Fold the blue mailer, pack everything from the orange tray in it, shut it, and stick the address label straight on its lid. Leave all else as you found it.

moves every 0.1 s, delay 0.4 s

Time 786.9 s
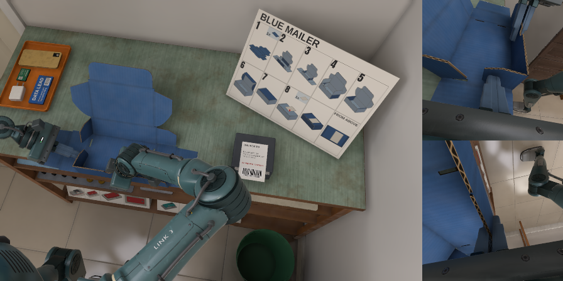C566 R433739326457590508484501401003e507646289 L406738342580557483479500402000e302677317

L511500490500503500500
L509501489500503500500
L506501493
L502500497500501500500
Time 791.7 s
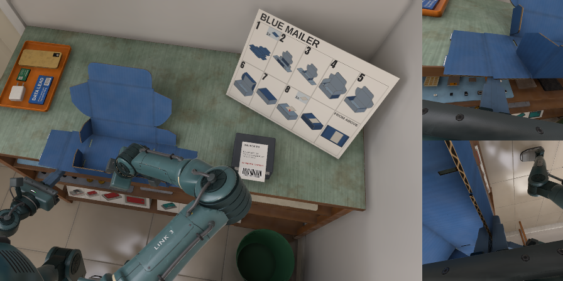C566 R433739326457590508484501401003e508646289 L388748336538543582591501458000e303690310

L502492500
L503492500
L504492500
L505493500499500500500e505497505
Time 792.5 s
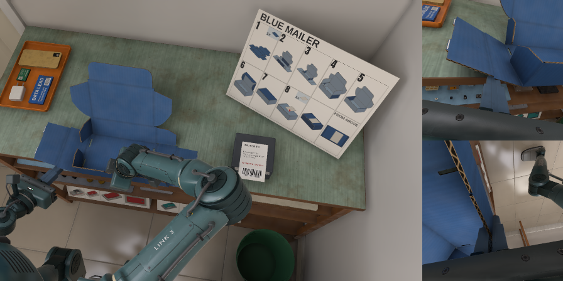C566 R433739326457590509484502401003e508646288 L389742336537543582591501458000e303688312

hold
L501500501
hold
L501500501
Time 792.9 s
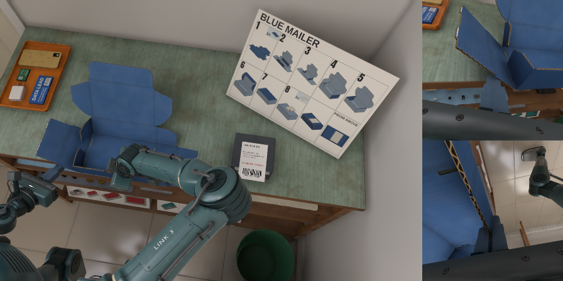C566 R433739327458590509484502401003e508646289 L391739336537546581591501458000e304687313

L504498506499500500500
L507496510498500501500
L508495510497500501500
L509496506497500501500
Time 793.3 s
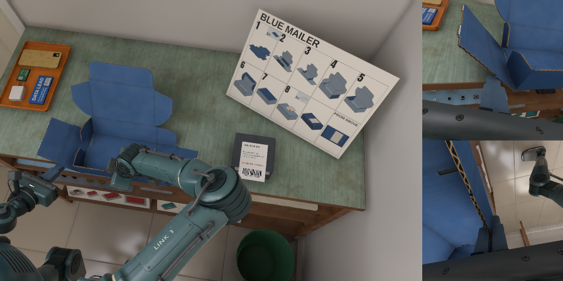C566 R433739327458590509484502401003e508646289 L391739336537546581591501458000e304687313

L509496503497500501500
L508496501498500501500
L507497501498500501500
L507497500497500501500
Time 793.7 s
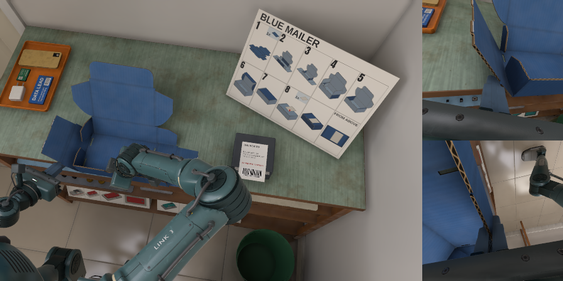C566 R433739327458590509483502401003e508646288 L394737339536549579591500458000e306686316

L508498500497500501500
L508498501497499502514
L504493503494498503509
L499488504491497504512
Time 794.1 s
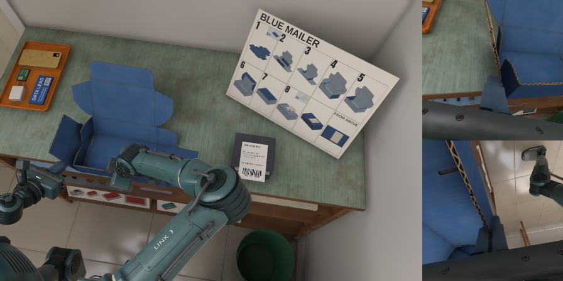C566 R433739327458590509483502401003e508646288 L397736339536553577591500458000e309685317

L495485503489496504500
L494485503488496504512
L495486503488496504500
L496487503488495505509
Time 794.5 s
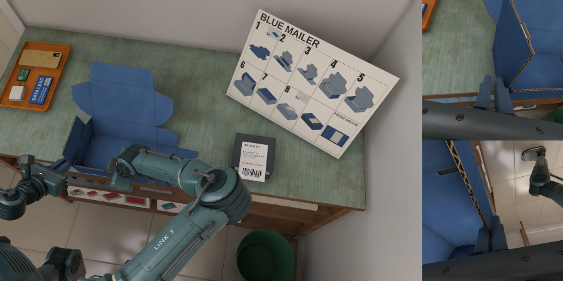C566 R433739327458590508484502401003e508646288 L399733340531561573592501461011e311683320

L496487502488495505500
L495487503488496504509
L494488504488496504500
L494488505488496504510
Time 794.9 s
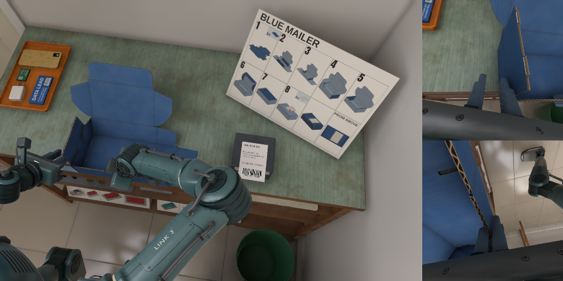C566 R433739326457590508484501401003e508646288 L397726341522575562594500467031e312676323

L495488504488496503500
L495489504488496503500
L497493502493497502500
L500498501498499501500
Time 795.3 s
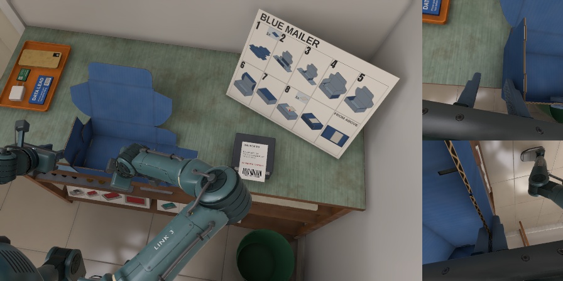C566 R433739326457590508484501401003e508646288 L394721342514586549596500472049e312671326

hold
hold
hold
hold
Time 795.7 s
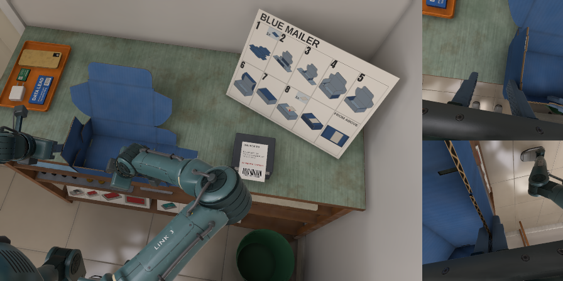C566 R433739326457590508484501401003e508646288 L393718343510591539597500476050e313668327

hold
L500501501
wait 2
L505500499496496501508
L509498497493492502500
L511499497495494501500
L510500498498498500500
L508502499
L508503499
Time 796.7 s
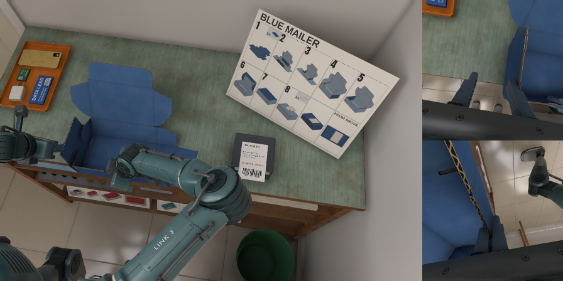C566 R433739326457590508484501401003e508646288 L394717343507593536598500480050e316668328

L508503499
L508504499
L508504499
L508505498
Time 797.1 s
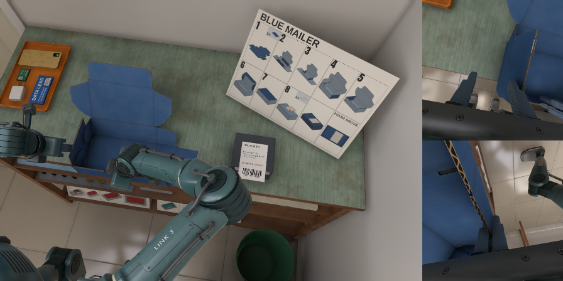C566 R433739326457590508484501401003e508646288 L398718342505594533599500483058e321669329

hold
hold
hold
L505504499
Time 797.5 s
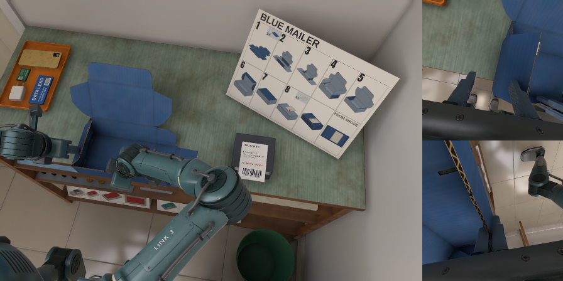C566 R433739326457590508484501401003e508646288 L401719341505594533599501484057e324670329

L507506499
L507508498
L506508499
L505509498
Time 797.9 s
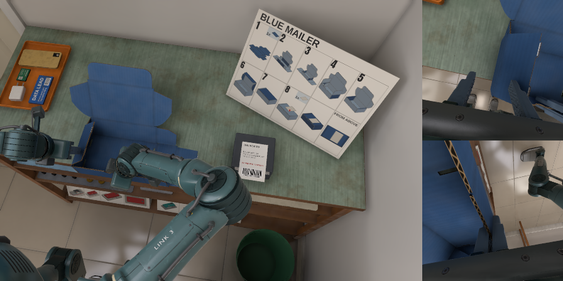C566 R433739326457590508484501401003e508646288 L402720341505594534599501484057e325670329

L505510498
L504512499
L503513499
L503515499
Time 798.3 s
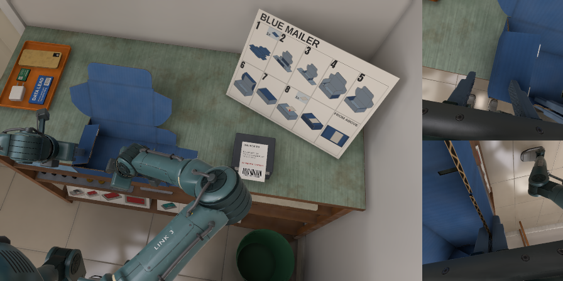C566 R433739326457590508484501401003e508646288 L404723341505594534599501484057e326672329

L503517499
hold
hold
hold
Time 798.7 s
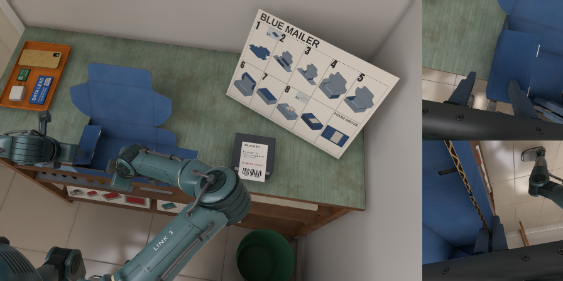C566 R433739326458590508484502401003e508646288 L404724341506594534599499484056e326673329

hold
hold
hold
hold
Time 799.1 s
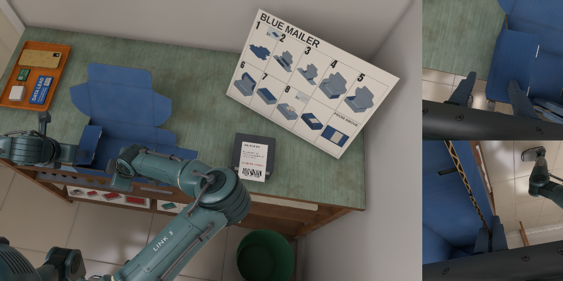C566 R433739326458590509484502401003e508646288 L405724341507594534599498484056e326673329

hold
hold
hold
hold
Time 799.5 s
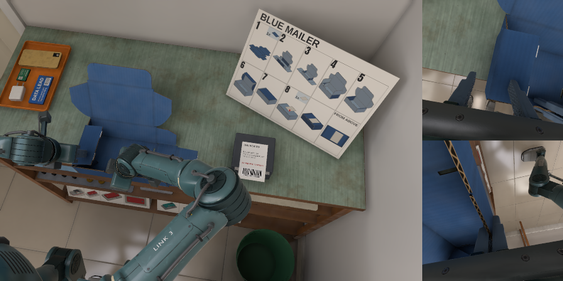C566 R433739326458590509484502401003e508646288 L405725341507594534599498484056e326673329

hold
hold
hold
hold
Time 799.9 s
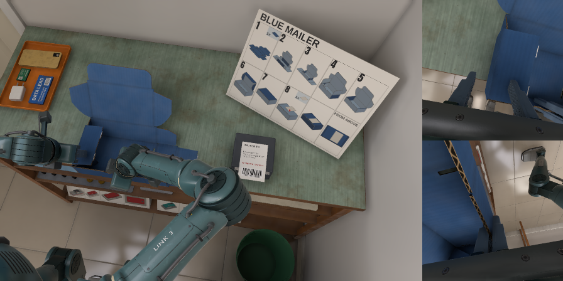C566 R433739326458590508484502401003e508646288 L405725341507594534599498484056e326673329

hold
hold
hold
L500507499
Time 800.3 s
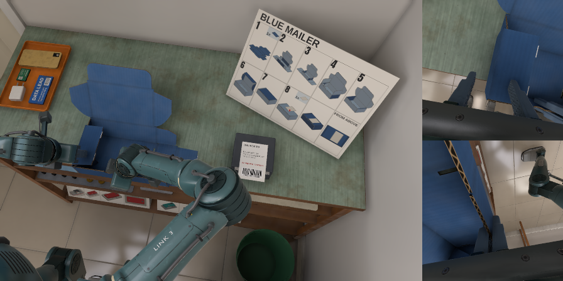C566 R433739326458590508484502401003e508646288 L405725341507594534599498484056e326673329

L497502500
L495496500
L492492501
L490490502
